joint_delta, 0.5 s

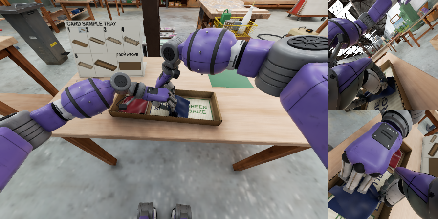R joints 118 14 -99 72 91 -69 -28, 569 -11 890, 7 -46 -88, 12 88 -45, 0, tips 15 37 123, 21 47 125, 5 46 125, -13 47 122. L joints 81 41 -64 97 114 -48 -65, 477 -6 891, 6 -46 -89, 6 89 -46, 0, tips 17 -46 121, 21 -59 125, 4 -59 124, -13 -58 123. Torso joints 402. Base. Camera 171 3 1275, 62 3 -79, 4 -100 0

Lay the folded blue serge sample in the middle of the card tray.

R489418492426481485507500t503529486i497482491m500491495 L443536553479566465401500t502479489i498518492m500508497r500503499 B500500500
